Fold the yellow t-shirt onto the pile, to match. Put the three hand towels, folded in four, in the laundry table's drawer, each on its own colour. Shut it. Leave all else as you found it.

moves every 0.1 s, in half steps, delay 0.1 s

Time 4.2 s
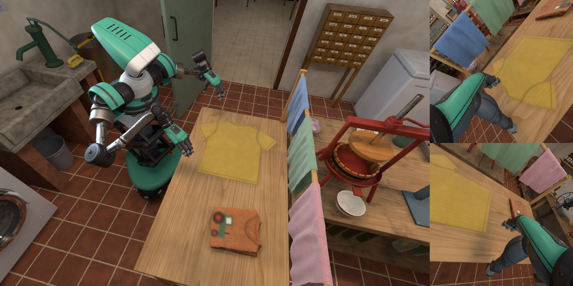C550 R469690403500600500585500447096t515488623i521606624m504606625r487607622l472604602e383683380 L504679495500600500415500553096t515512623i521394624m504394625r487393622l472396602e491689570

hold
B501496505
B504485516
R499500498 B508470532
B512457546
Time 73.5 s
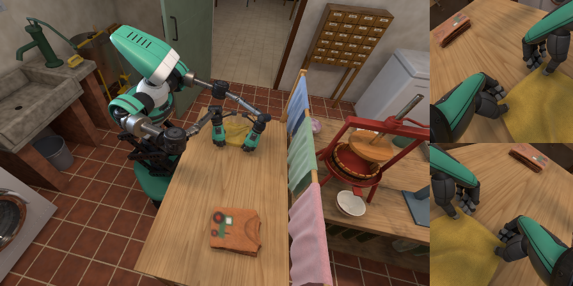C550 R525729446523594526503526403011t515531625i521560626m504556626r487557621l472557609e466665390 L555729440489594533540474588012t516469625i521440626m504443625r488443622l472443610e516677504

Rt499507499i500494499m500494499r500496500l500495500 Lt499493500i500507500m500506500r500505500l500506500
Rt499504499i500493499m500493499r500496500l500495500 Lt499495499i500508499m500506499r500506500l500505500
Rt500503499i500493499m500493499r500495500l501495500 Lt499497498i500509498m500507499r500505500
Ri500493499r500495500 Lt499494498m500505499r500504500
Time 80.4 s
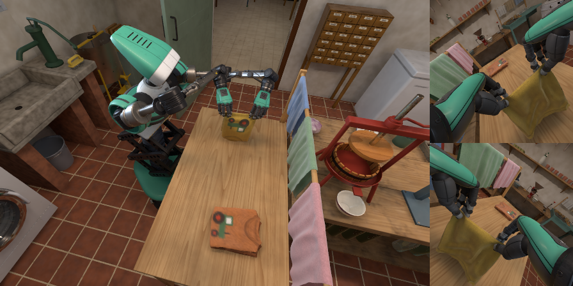C550 R527674448517597484518481404002t518535625i521553626m509552628r487548622l473549609e463629414 L558675448481597485525519595001t517463625i524447626m503447627r487452622l472451610e521665529

R503472482492486499500 L502474499493486501500
R501478482493486501500e482478487 L499480498492486499500
R499484480493484501500e479478483 L499484498492484499500
R499488480492482499500 L497488500492482499500
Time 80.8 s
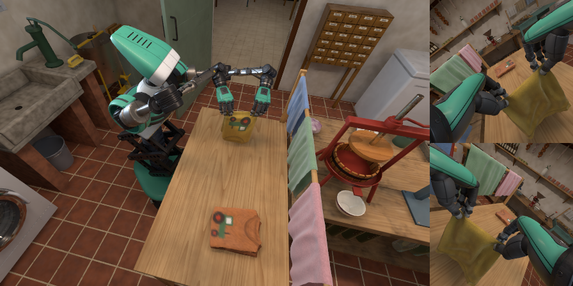C550 R527669445518596480528476407002t518535625i521553626m509552628r487548622l473549609e460626411 L558670447483596478516525596001t517462625i524447626m503447627r487452622l472451610e521665533

R501490476492478499500 L496490501492478499500e495506542
R502488473492476499500 L496490501492476499500
R499490470493472498500 L494490499493472498500
R499492467492470496500 L493494501493470498500
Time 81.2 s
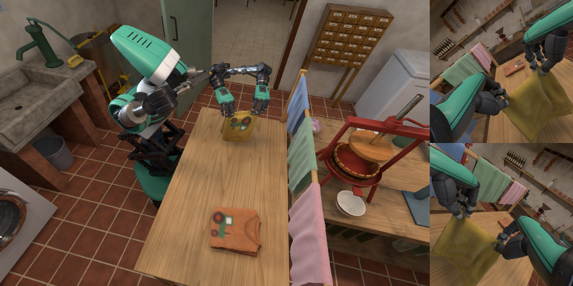C550 R528667440521595478540471413002t518535625i521553626m509552628r487548622l473549609e456622405 L558668447487595471503530596001t517462625i524447626m503446627r487452622l472451610e520666540

R503492465492468496500 L490492500492468496500
R504492463493466498500 L489492499490466497500
R506492462493464498500 L487494500492464496500
R506492462493464495500 L484496500493464498500
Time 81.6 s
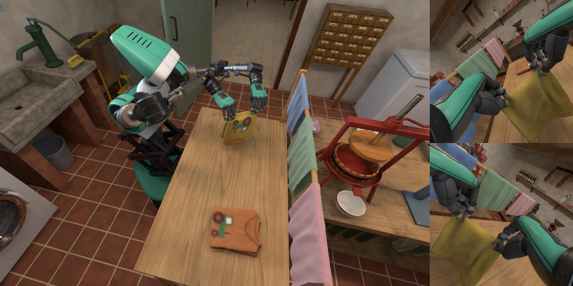C550 R529666432529593479560465428002t519535625i521553626m509552628r487548622l473549609e449622394 L557666446497593463479535591001t516462625i524447626m503446627r487452622l472451610e517668550

R506494462493464495500 L483494498493464495500
R506494462493464495500e451514442 L482492497493464495500e487484531
R507494464493464495500 L481494495493464495500
R508494468495464494500 L481496495495464497500
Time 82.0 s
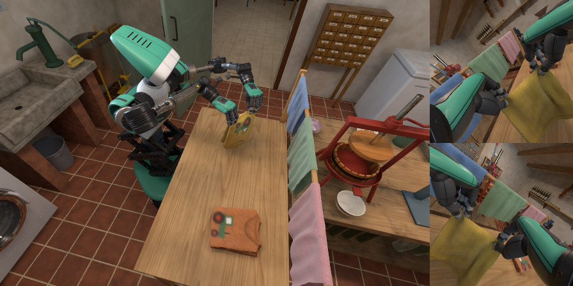C550 R531664425537591483575460448002t520536625i520553626m509552628r487547622l473549609e441625381 L554665445510591460458540581001t515462625i524447626m503446627r487452622l472451610e515666557

R508496468496466495500 L481496495496466495500t504467484
R509496470496468495500 L482494494496468495500
R510496471498470494500 L484496492496470495500
R510496474498472494500 L484496492496470495500
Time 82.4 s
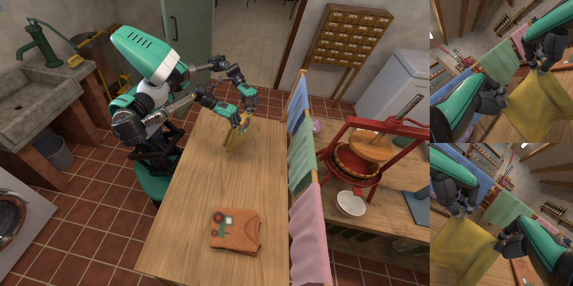C550 R533664419543590488583456466001t521536625i520553626m508551628r487547621l473549609e432630371 L551665445521590461443544570001t515462625i524447626m503445628r487452622l472451610e514664559

R508496478499474496500e469522474 L484496492496474495500
R508496481499478496500e475516482 L485496494498478497500
R507496487499482496500 L488498494500482497500
R506498488498486497500 L491498495500486497500
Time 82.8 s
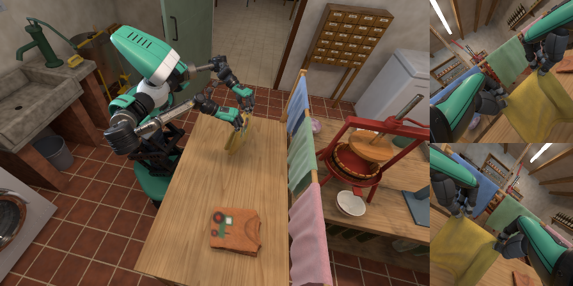C550 R535663415547588496587453484001t521536625i520553627m508551627r487547621l473549609e426635366 L548664443532588464432548555001t514462625i524447626m503445628r487452622l472451610e515663556

R502498493499492498500 L495498497499492498500
hold
hold
hold
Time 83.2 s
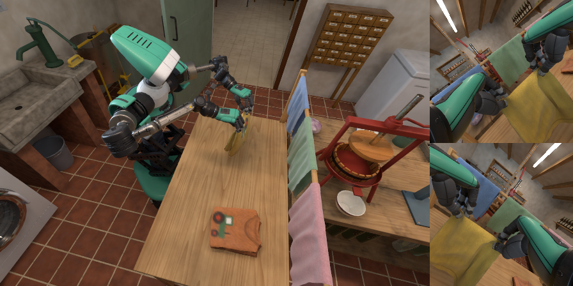C550 R536663414548587498587452488001t522536625i520553627m508551627r487547621l473549609e424637364 L547664442534587465429548552001t514462625i524447626m503445628r487452622l472451610e516662553

R500500500
hold
L500498503
hold
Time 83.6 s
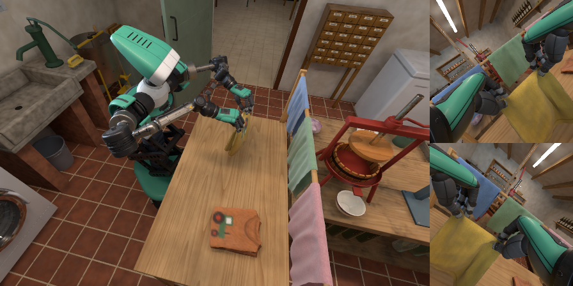C550 R536663414548587498587452488001t522536625i520553627m508551627r487547621l473549609e424637364 L547664442534587465429548552001t514462625i524447626m503445628r487452622l472451610e516662553

hold
hold
hold
hold
